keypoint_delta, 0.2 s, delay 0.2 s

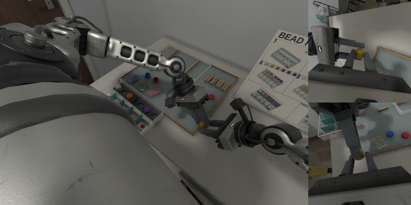R 179 458 242, -49 71 51, 71 -1 70, 33. L 164 439 255, 50 70 -50, -45 71 54, 27. Base. Head 50 53. Camera 1341, 0 80 61, 100 0 0

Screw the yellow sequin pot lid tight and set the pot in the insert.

R503496497488500488509500509 L500500500512481486487519515 B500500500
